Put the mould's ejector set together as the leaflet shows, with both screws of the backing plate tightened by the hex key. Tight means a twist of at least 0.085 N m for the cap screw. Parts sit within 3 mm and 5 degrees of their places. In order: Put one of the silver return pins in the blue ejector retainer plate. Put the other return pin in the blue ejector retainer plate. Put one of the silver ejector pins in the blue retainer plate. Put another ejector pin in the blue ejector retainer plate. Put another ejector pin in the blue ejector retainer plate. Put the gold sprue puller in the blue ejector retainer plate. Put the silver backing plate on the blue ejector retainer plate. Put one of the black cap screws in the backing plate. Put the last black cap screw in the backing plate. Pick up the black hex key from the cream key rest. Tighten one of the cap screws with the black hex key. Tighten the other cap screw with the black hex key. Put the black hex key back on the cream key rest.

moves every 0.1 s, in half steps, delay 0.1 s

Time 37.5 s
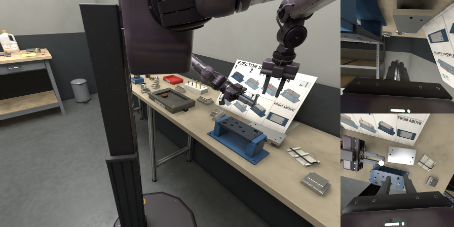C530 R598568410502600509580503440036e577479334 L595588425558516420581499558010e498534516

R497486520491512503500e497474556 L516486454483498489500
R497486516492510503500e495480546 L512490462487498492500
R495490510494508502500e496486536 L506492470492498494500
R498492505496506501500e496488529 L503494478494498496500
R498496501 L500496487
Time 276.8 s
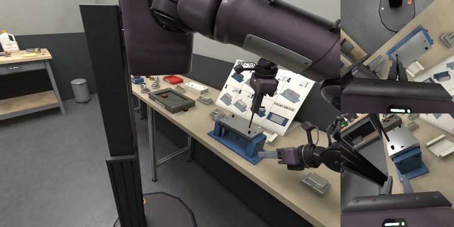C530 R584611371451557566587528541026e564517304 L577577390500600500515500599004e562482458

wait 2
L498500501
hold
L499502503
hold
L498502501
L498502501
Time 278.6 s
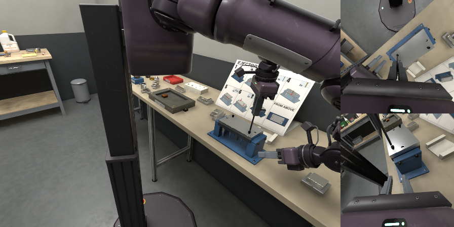C530 R584611371451557566587528541026e564516304 L577580389500600500515500599004e563483457

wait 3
L497500503
L497502503
L499502503
hold
L498500501
L496502501
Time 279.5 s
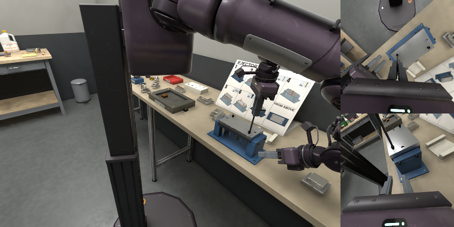C530 R584611371451557566587528541026e564516304 L578580390500600500515500599004e563483457

hold
L497502503
hold
L498500501
L498500501
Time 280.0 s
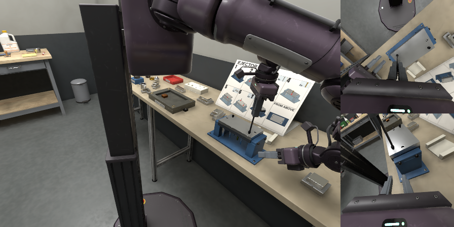C530 R584611371451557566587528541026e564516304 L578581390500600500515500599004e563484457

L496502501
hold
hold
L496502501
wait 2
L496502501500512500500
L496502501500524500500
L496502501500526500500
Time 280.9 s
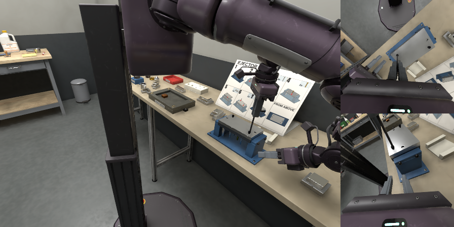C530 R584611371451557566587528541026e564517304 L578581390500600500519500598004e563484456

L494504502500528500500
L494502502500528500500
L494502502500528500500
L494502502500528500500e499488496
L494502502500528500500
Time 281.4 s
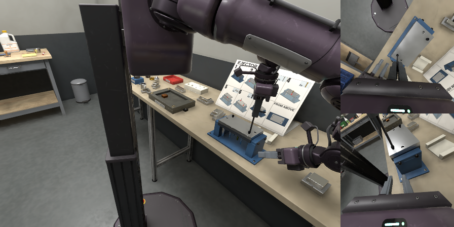C530 R584611371451557566587528541026e564517304 L578581389500600500543500590004e563482456

L496502501500528500500
L496502501500526500500
L496502501500516500500
hold
hold
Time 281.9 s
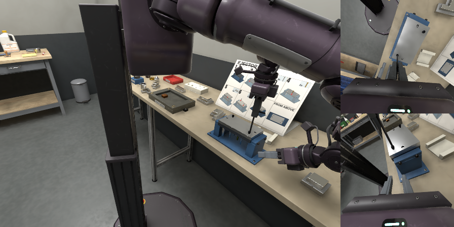C530 R584611371451557566587528541026e564516304 L577581389501600500562499578004e562480455

L496502501500512500500
L496502501500524500500
L496502501500528500500
L497502503500528500500
L497502503500528500500
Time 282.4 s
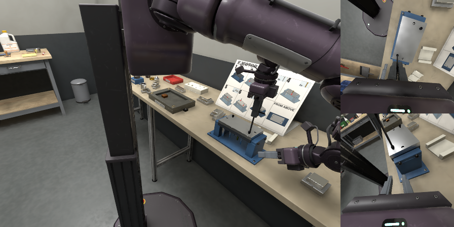C530 R584611371451557566587528541026e564516304 L577581389501600500573499569004e562479454

L496504501500528500500
L496504501500528500500e498492488
L496504501500528500500
L494504502500528500500
L494504502500528500500
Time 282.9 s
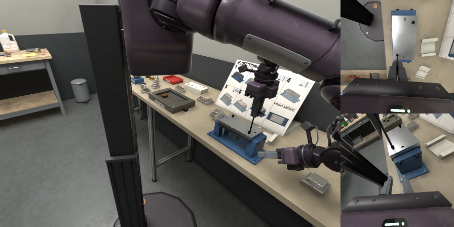C530 R584611371451557566587528541026e564517304 L577581389500600500588500548004e561476453

L494504502500528500500
L495504504500526500500
L495504504500516500500
hold
L497504503
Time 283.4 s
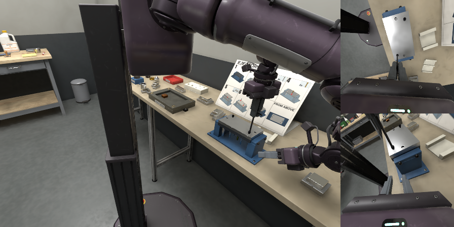C530 R584611371451557566587528541026e564517304 L577581389501600500596499527004e561474452

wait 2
L497502503
hold
L497500503
L497498503
L498496505
hold
L497494503
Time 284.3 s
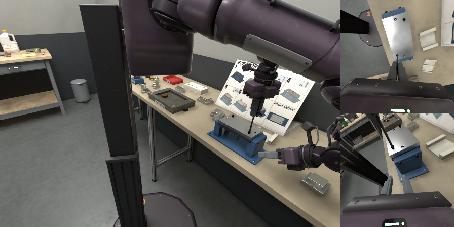C530 R584611371451557566587528541026e564517304 L577581390501600500596499527004e561474452

hold
L498498501
hold
hold
hold
L497498503500480500500e501502502
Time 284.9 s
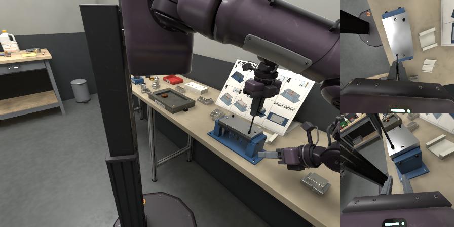C530 R584611371451557566587528541026e564516304 L577580389500600500596499527004e561474452

L497498503498456501500
L496498501498434501500
L497498503500414500500e506526504
L499500503500406500500
L498500501500408500500
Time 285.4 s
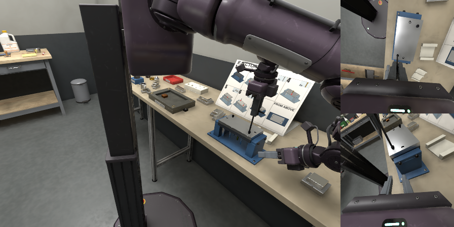C530 R584611371451557566587528541026e564516304 L577580390500600500573500569004e562478455

L496498501500426500500
L496498501500448500500
L497500503500470500500
hold
hold
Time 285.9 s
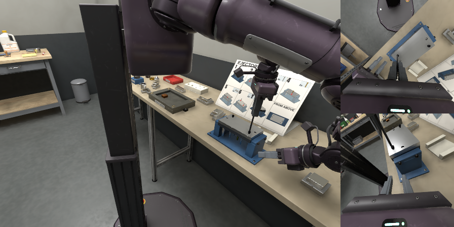C530 R584611371451557566587528541026e564516304 L577580389500600500520500598004e563484457

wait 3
L497498503
L499498504
L499500504
Le499494498
hold
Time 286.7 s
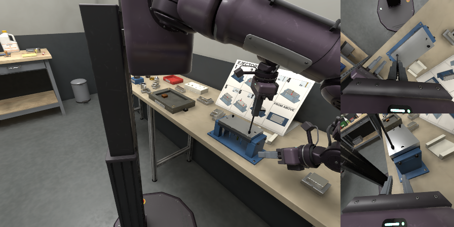C530 R584611371451557566587528541026e564516304 L577581390500600500520500598004e563484457

hold
hold
hold
L498500501500506500500
L497500499500514500500
L496500501500516500500
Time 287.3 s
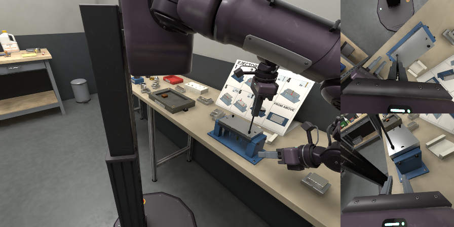C530 R584611371451557566587528541026e564517304 L577581390500600500522500598004e563483457

L496500501500514500500
L499500503499514498500
L499500503499514498500
L497498503500508500500
L496498501
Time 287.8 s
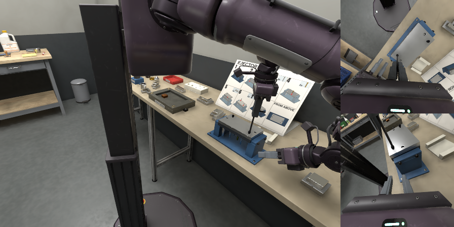C530 R584611371451557566587528541026e564517304 L578581390500600500536500593004e563482456

hold
hold
hold
L496500501500510500500
L496500501500520500500
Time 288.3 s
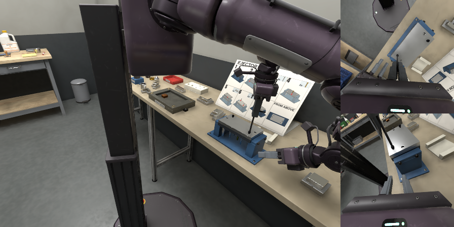C530 R584611371451557566587528541026e564517304 L577581389500600500538500593004e563482456

L496498501500524500500
L496498501500524500500
L499498503500524500500
L497500503500524500500
L497500503499524498500e499490496
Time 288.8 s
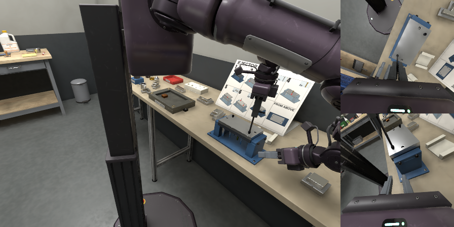C530 R584611371451557566587528541026e564517304 L577581389500600500558500582004e562481455

L496500501499524498500
L498498501500522500500
L498498501500520500500
L498500501500514500500
hold
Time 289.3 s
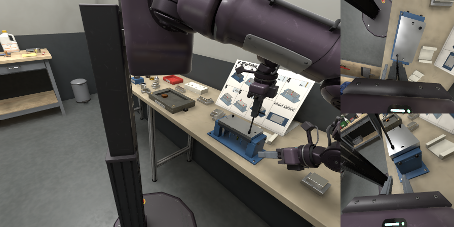C530 R584611371451557566587528541026e564516304 L577581389500600500573500568004e562479454

hold
L498500501497510499500
L498500501497522499500
L496500501500528500500
L496500501500528500500
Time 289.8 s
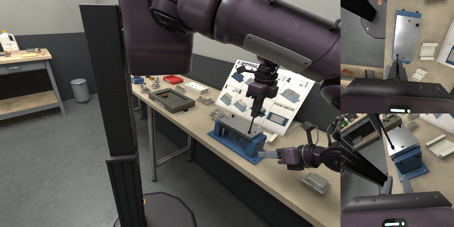C530 R584611371451557566587528541026e564516304 L577581389500600500581500559004e562478454

L496500501500526500500e497488492
L496500501500526500500
L496500501500528500500
L496500501500528500500
L496502501500526500500
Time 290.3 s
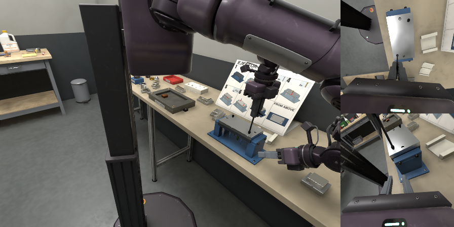C530 R584611371451557566587528541026e564517304 L577581389500600500594500535004e561475452

L498502501500524500500
L498502501500516500500
hold
hold
L497502503497514499500
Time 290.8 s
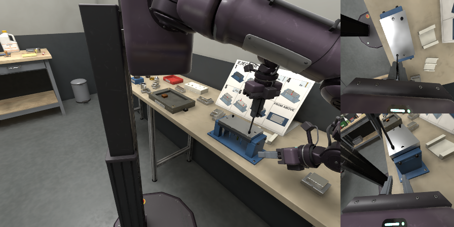C530 R584611371451557566587528541026e564517304 L577581389500600501598500521004e561474451

L497502503497530499500
L497502503500536500500
L497502503502538499500e497490484
L497502503502538499500
L497502503500538500500
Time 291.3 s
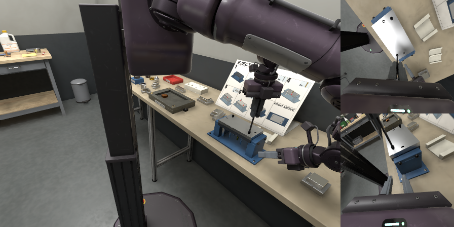C530 R584611371451557566587528541026e564516304 L577581389500600500600500491004e560471450

L497502503500538500500
L498502505500536500500e495488487
L497502503500536500500
L497502503499538498500
L497502503499538498500
